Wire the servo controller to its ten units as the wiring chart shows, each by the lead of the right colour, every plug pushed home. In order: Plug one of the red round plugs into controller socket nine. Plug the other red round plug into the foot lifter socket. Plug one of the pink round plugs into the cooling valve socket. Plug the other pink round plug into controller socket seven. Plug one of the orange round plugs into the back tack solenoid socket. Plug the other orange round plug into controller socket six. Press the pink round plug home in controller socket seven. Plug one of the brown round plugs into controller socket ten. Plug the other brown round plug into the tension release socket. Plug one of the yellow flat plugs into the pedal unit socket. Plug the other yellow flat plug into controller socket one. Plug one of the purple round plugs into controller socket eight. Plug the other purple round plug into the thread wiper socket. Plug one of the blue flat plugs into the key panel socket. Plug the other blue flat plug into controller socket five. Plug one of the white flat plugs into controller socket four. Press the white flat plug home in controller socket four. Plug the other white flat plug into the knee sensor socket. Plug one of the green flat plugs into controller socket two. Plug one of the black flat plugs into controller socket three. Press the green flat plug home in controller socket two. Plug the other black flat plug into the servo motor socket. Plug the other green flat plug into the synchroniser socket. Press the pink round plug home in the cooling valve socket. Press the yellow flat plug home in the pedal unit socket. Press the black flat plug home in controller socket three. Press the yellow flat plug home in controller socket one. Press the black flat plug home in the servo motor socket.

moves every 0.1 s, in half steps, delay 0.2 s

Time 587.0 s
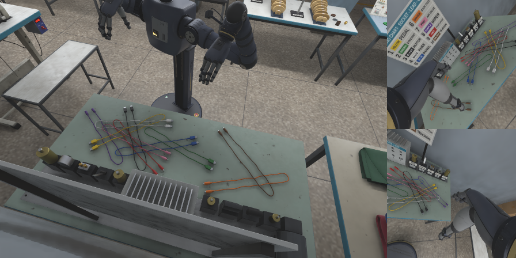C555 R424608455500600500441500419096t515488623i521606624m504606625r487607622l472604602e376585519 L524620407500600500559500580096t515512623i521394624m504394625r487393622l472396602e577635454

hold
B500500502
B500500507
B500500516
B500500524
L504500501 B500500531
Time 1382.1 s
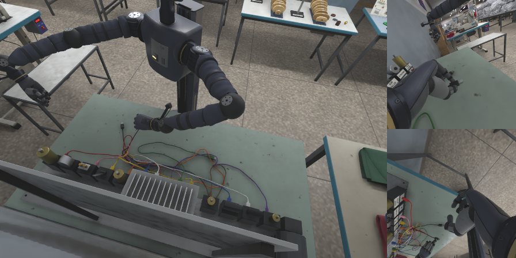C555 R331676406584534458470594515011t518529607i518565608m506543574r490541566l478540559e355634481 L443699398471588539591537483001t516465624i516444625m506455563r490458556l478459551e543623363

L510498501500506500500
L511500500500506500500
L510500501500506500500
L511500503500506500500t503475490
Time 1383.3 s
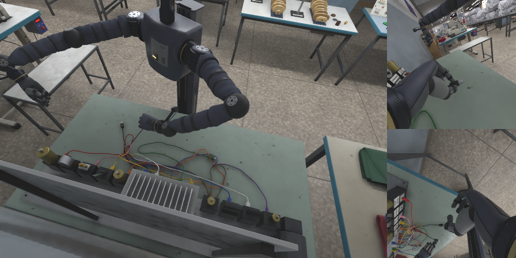C555 R331676406584534458470594515011t518529607i518565608m506543574r490541566l478540559e355634481 L450699399476587543588538471001t515465624i516444625m506455563r490458556l478459551e547623365

L513500501501506501500e510508504
L513500501500506500500e513506504
L511500500499506501500e510506504
L511500500500506500500e508504503
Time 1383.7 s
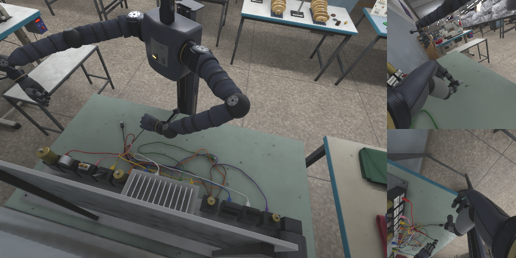C555 R331676406584534458470594515011t518529607i518565608m506543574r490541566l478540559e355634481 L453699399478587544586539467001t515465624i516444625m506455563r490458556l478459551e549624365

L511500500500506500500
L511498500500506500500
L513500501500506500500
L513500501500506500500
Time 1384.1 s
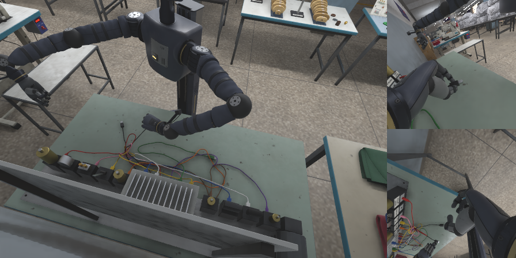C555 R331676406584534458470594515011t518529607i518565608m506543574r490541566l478540559e355634481 L455699399479587545584539462001t515465624i516444625m506455563r490458556l478459551e550625366

L511500500501506501500
L511500500501506501500e510510504
L511500500500506500500
L513498499500506500500
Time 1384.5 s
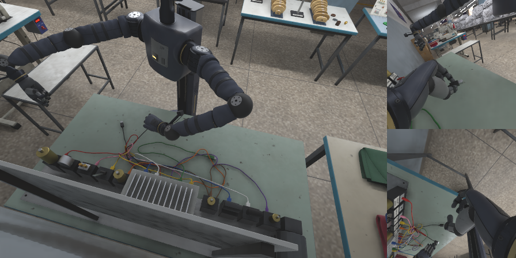C555 R331676406584534458470594515011t518529607i518565608m506543574r490541566l478540559e355634481 L458699399481587546582540459001t515465624i516444625m506455563r490458556l478459551e551626366

L511498497500506500500
L511500500500506500500
L511500500500506500500
L513500499500504500500e510508504
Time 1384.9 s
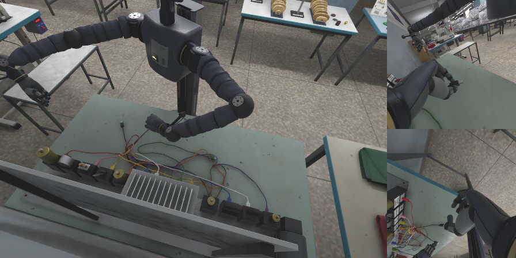C555 R331676406584534458469594515011t518529607i518565608m506543574r490541566l478540559e355635481 L461699398483587547580540455001t515465624i516444625m506455563r490458556l478459551e552626367

L511500497500504500500e510508504
L511500500500506500500e504506501
L510500499500506500500
L510500499500506500500
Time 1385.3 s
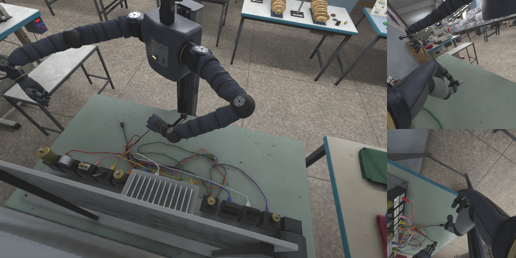C555 R331676406584534458470594515011t518529607i518565608m506543574r490541566l478540559e355634481 L463699398485587547578540453001t515465624i516444625m506455563r490458556l478459551e554627368

L511500497
L511500497500504500500
L511500497500506500500
L510500499500506500500
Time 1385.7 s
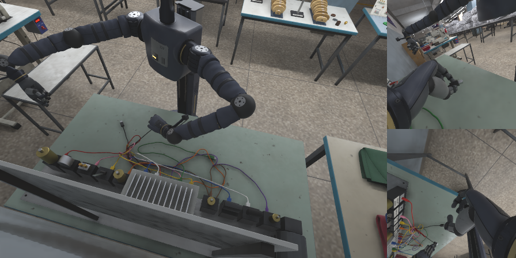C555 R331676406584534458470594515011t518529607i518565608m506543574r490541566l478540559e355634481 L465699397486587548577540450001t515465624i516444625m506455563r490458556l478459551e555627368

L510498499500506500500e506508503
L510500499500506500500
L511500497
L511500497500504500500
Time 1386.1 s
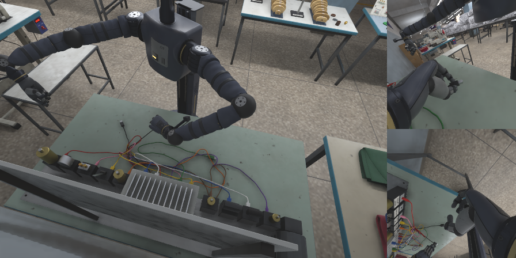C555 R331676406584534458470594515011t518529607i518565608m506543574r490541566l478540559e355634481 L467699397488587548574540446001t515465624i516444625m506455563r490458556l478459551e556629369

L511500497500506500500
L511500497
L513500496500504500500
Re500498500 L513500496500506500500e506508503
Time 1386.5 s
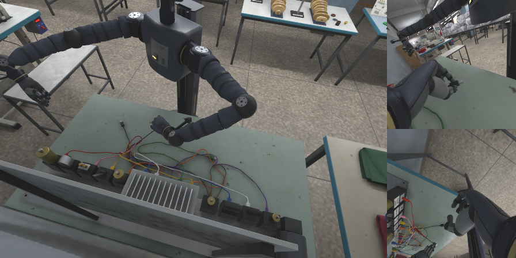C555 R331676406584534458469594515011t518529607i518565608m506543574r490541566l478540559e355634481 L470699396490587549572540444001t515465624i516444625m506455563r490458556l478459551e556629369

L510500496500506500500
L511500497501504499500
L511500497500504500500
L511500497500504500500
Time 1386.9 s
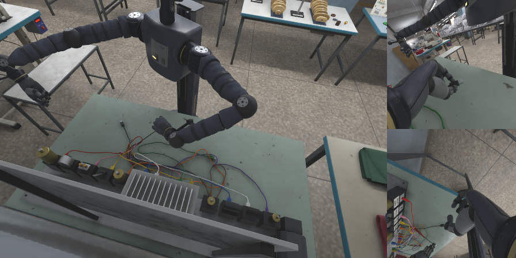C555 R331676406584534458469594515011t518529607i518565608m506543574r490541566l478540559e355634481 L472699395491587549570540441001t515465624i516444625m506455563r490458556l478459551e557630369

L510500496500506500500
L511500497500506500500
L511500497500504500500t504475489i504523489
Re501500501 L511500497500504500500e507508504
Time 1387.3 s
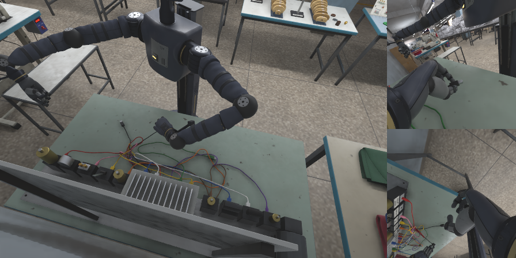C555 R331676406584534458469594515011t518529607i518565608m506543574r490541566l478540559e355634481 L475699394493587550568540439001t515465624i516444625m506455563r490458556l478459551e557630370

L511500497500506500500
L511500497
L511500497500504500500
L511500497500506500500
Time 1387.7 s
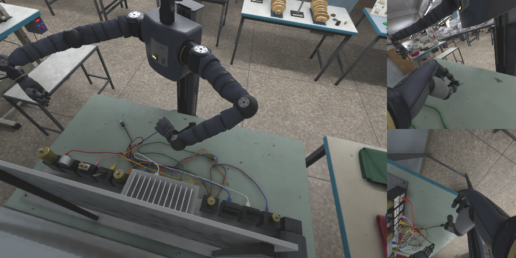C555 R331676406584534458470594515011t518529607i518565608m506543574r490541566l478540559e355634481 L477699394495586550566541437000t515464623i518443625m506455563r490458556l478459551e558631370

L511500497
L511500497500504500500t506476490i502524488
L511500497500506500500
L511500497500506500500
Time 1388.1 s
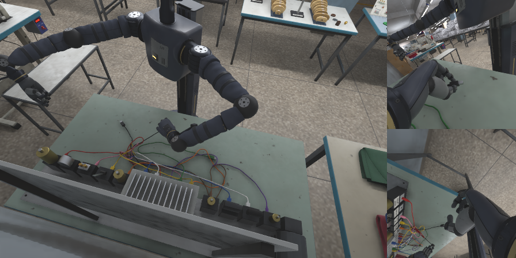C555 R331676406584534458470594515011t518529607i518565608m506543574r490541566l478540559e355634481 L479700393496586550564541435000t514464623i518443625m506455563r490458556l478459551e559631371

L511500497499504499500
L513500496499504499500
L511500497500506500500
L511500497
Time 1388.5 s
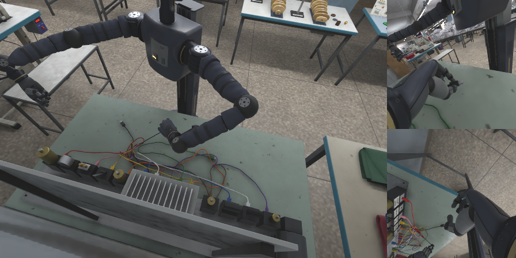C555 R331676406584534458470594515011t518529607i518565608m506543574r490541566l478540559e355634481 L482700392499587550562540432000t515464623i517443625m506455563r490458556l478459551e559631371

L511500497500504500500
L513502496500506500500t507476490
L511502497500506500500
L511500497500504500500
